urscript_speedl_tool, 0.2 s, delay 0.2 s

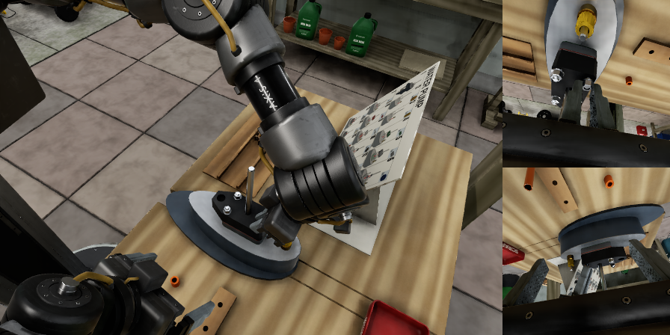R -88 477 160, 35 81 47, -80 0 60, 110. L 43 520 291, -42 88 21, -46 0 -89, 12. Base. Camera 1468, 4 77 63, 100 -5 0

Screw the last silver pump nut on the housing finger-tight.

speedl(in_tool([0.000, 0.000, 0.000, 0.00, 0.00, 0.00]), a=5) # right
rq_move(1) # right
speedl(in_tool([-0.001, 0.000, 0.001, 0.36, 0.00, 0.67]), a=5) # left
rq_move(255) # left
set_base([0.000, 0.000, 0.00])
